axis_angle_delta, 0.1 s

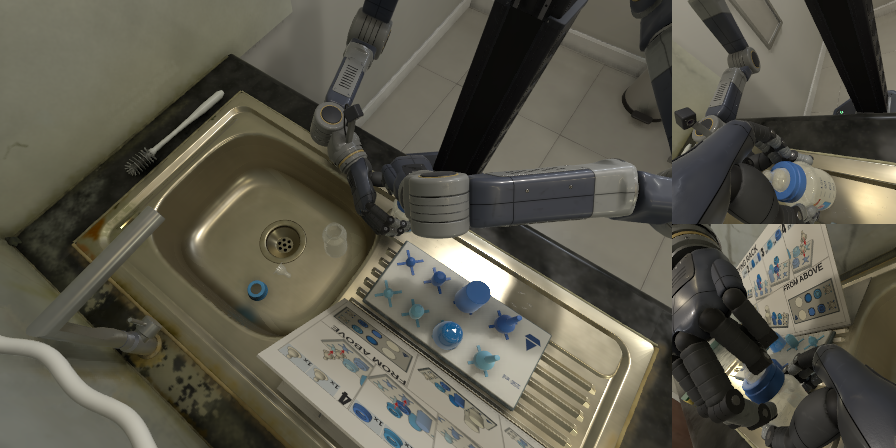R 442 80 211, -36 90 -25, 93 37 0, 46, tips 16 16 124, 21 77 125, 4 78 126, -12 79 121, -28 74 109. L 444 77 251, 0 -1 -100, 71 71 -1, 54, tips 15 -12 124, 24 -81 126, 6 -81 126, -10 -40 66, -21 -39 59. Base. Camera 748 197 835, -28 -30 -91, -66 75 -4

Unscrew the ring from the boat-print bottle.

right position: 0.0 0.0 0.0; rotation: -0.90 0.43 -0.11 0.1; gripper: 3.2; thumb: 0.0 2.6 -0.6; index: 0.0 -1.4 -0.2; middle: 0.0 -0.8 -0.1; ring: 0.0 -0.3 -0.1; little: 0.0 -0.2 0.0
left position: 0.0 0.1 0.0; rotation: 0.68 -0.34 0.66 0.3; gripper: 5.1; thumb: 0.0 -0.2 0.0; index: 0.0 0.2 0.0; middle: 0.0 0.2 0.0; ring: 0.0 0.0 -0.1; little: 0.1 0.0 -0.1
base: 0.0 0.0 0.0
